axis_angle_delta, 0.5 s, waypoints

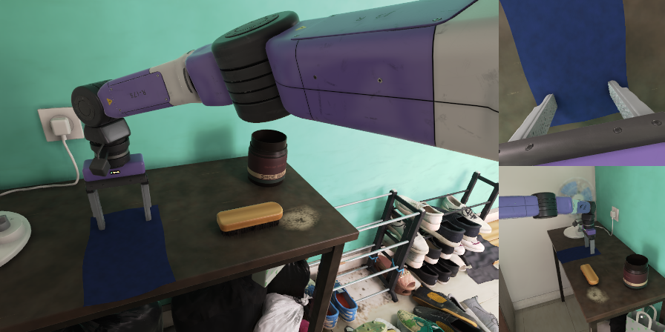R 940 -259 13, -1 1 -100, 70 71 0, 84. Camera 496 119 443, 33 -81 -48, -92 -40 4

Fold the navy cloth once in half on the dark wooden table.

position: 0.1 -0.1 1.0; rotation: -0.24 -0.12 0.96 1.3; gripper: 7.9
